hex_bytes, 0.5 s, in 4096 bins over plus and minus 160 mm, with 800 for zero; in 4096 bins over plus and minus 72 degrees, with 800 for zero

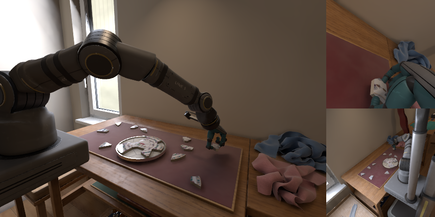R 207 277 537, -3 100 -2, 91 3 41, 17, tips 13 19 91, 14 60 91, 5 38 53. Base. Camera 1096, 0 22 98, 100 -1 0

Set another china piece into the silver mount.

C6333E7C785B7A93A6F8F800800800800800800800800800800800800
